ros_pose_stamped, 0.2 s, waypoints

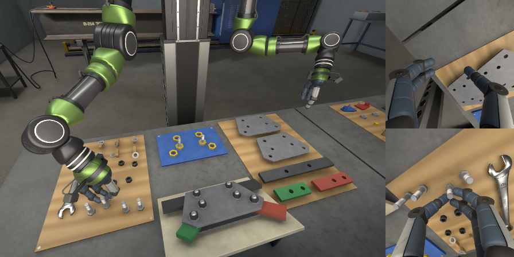R 552 -409 43, 0 0 -100, -42 -91 0, 1, tips 0 -9 145, 12 13 147, -12 6 146. L 354 449 132, 0 0 -100, 82 -57 0, 55, tips 0 37 146, 12 -36 146, -12 -36 146. Base. Camera 890 -260 537, -74 24 -63, 28 96 4
right_pose: {position: {x: 0.5523, y: -0.4086, z: 0.0429}, orientation: {x: 0.977, y: -0.213, z: 0.000, w: 0.002}}
right_gripper: {position: 0.0015}
right_thumb: {thumb_x: 0.0000, thumb_y: -0.0088, thumb_z: 0.1452}
right_index: {index_x: 0.0115, index_y: 0.0134, index_z: 0.1469}
right_middle: {middle_x: -0.0115, middle_y: 0.0062, middle_z: 0.1464}
left_pose: {position: {x: 0.3540, y: 0.4495, z: 0.1320}, orientation: {x: -0.887, y: -0.461, z: 0.002, w: 0.002}}
left_gripper: {position: 0.0554}
left_thumb: {thumb_x: 0.0000, thumb_y: 0.0365, thumb_z: 0.1456}
left_index: {index_x: 0.0115, index_y: -0.0359, index_z: 0.1464}
left_middle: {middle_x: -0.0115, middle_y: -0.0359, middle_z: 0.1464}
base: {forward: 0.0000, left: 0.0000, turn_left: 0.000}

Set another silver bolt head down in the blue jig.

right_pose: {position: {x: 0.5524, y: -0.4087, z: 0.0429}, orientation: {x: 0.977, y: -0.213, z: 0.000, w: 0.002}}
right_gripper: {position: 0.0000}
right_thumb: {thumb_x: 0.0000, thumb_y: -0.0046, thumb_z: 0.1439}
right_index: {index_x: 0.0115, index_y: 0.0077, index_z: 0.1448}
right_middle: {middle_x: -0.0115, middle_y: 0.0043, middle_z: 0.1446}
left_pose: {position: {x: 0.3539, y: 0.4496, z: 0.1320}, orientation: {x: -0.887, y: -0.461, z: 0.002, w: 0.002}}
left_gripper: {position: 0.0550}
left_thumb: {thumb_x: 0.0000, thumb_y: 0.0365, thumb_z: 0.1457}
left_index: {index_x: 0.0115, index_y: -0.0356, index_z: 0.1463}
left_middle: {middle_x: -0.0115, middle_y: -0.0356, middle_z: 0.1463}
